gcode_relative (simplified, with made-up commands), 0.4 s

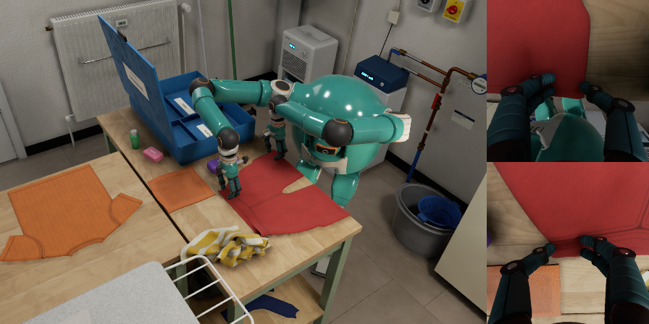R 515 -245 818, 1 1 -100, 46 89 1, 37, tips 0 -28 145, 12 26 146, -12 26 146. L 230 -183 818, 0 0 -100, -47 -88 0, 36, tips 0 27 145, 12 -27 146, -12 -26 146. Base. Camera 1546 273 1925, -70 -31 -64, -44 90 4

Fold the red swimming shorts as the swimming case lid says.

T1 G91 G1 X-0.3 Y-0.1 Z-1.0 A0.0 B0.0 C0.0 S0.0
T1 M100 (thumb) 0.0 17.2 -5.5
T1 M100 (index) 0.0 -14.4 -3.7
T1 M100 (middle) 0.0 -14.4 -3.7
T2 G91 G1 X-0.5 Y0.2 Z-0.3 A0.0 B0.0 C0.0 S0.0
T2 M100 (thumb) 0.0 -14.5 -3.6
T2 M100 (index) 0.0 13.1 -2.8
T2 M100 (middle) 0.0 13.2 -2.8
